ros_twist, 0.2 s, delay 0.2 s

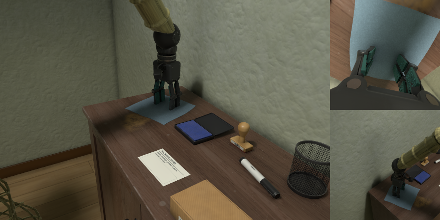R 737 -85 18, 1 0 -100, -34 94 0, 58. Camera 292 -868 440, 43 78 -45, 87 -48 1

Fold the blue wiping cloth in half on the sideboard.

twist: {linear: {x: -0.006, y: -0.002, z: 0.002}, angular: {x: 0.01, y: 0.01, z: 0.00}}
gripper: {position: 0.044}
